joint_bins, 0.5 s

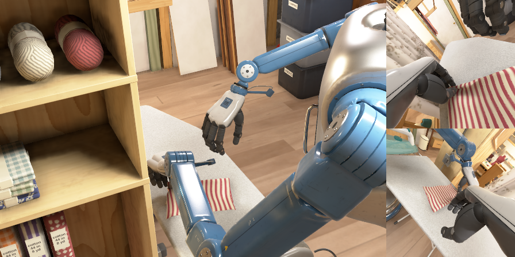R joints 11 75 -38 108 97 -43 -52, 535 -420 1002, -1 0 -100, 44 90 0, 60, tips 21 26 176, 30 107 178, 5 107 178, -18 107 173, -39 110 155. L joints 31 3 -59 78 18 -44 14, 692 -243 919, 14 -16 -98, -67 71 -21, 0, tips 23 -61 174, 29 -81 178, 5 -78 177, -17 -75 172, -39 -79 155. Torso joints 642. Camera 84 985 2028, 32 -78 -54, -93 -36 -5

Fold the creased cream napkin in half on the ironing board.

128 128 128 128 128 128 128 112 128 128 128 128 128 128 128 128 128 128 128 128 128 128 128 133 127 124 116 140 143 116 0 128 128 128 128 128 128 128 128 128 128 128 128 128 129 128 128
